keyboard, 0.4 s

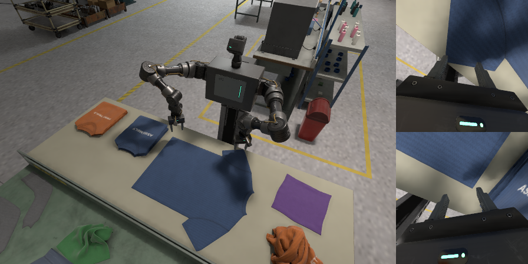R -136 1080 1074, 0 100 0, -97 0 -25, 65. L 319 1136 946, 0 100 0, -100 0 -8, 65. Base. Camera 2016, 1 72 70, 100 -2 0

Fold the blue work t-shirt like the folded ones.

R> a1 f28 s2 e16 x4 L> f7 w6 x4
